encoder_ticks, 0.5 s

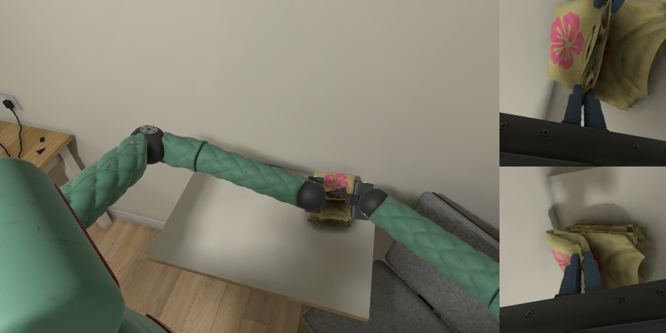R joints 77 63 -97 112 47 -39 -36, 807 -300 107, 62 28 -74, -73 -14 -67, 7. L joints 76 11 -97 98 32 -84 13, 785 -186 107, 67 0 -74, -73 -16 -66, 6. Torso joints 706. Base. Camera 47 -284 1017, 62 29 -73, 38 -92 -4
2923,2763,940,3324,2580,1601,1641,7,2912,2175,946,3168,2410,1094,2201,6,706,0,0,2048

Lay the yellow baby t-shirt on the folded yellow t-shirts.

2879,2776,954,3339,2493,1627,1690,4,2898,2168,926,3177,2362,1083,2227,0,706,0,0,2048
